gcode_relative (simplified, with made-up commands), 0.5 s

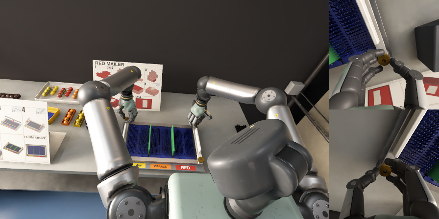R 628 -66 44, -7 0 -100, -51 86 3, 23, tips 0 -19 145, 23 10 145, 0 22 148, -23 11 145. L 634 330 48, -6 1 -100, 41 91 -2, 28, tips 0 21 145, 23 -8 143, 0 -24 148, -23 -9 143. Base. Camera -83 214 806, 73 -9 -68, -2 -99 11

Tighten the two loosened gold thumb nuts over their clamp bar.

T1 G91 G1 X0.0 Y0.0 Z0.0 A0.0 B0.0 C0.0 S8.7
T2 G91 G1 X-0.3 Y-0.6 Z1.9 A2.4 B-1.4 C53.6 S36.1
T2 M100 (thumb) 0.0 9.4 1.3
T2 M100 (index) 0.0 -14.2 3.6
T2 M100 (middle) 0.0 0.8 -1.1
T2 M100 (ring) 0.0 -13.9 2.4
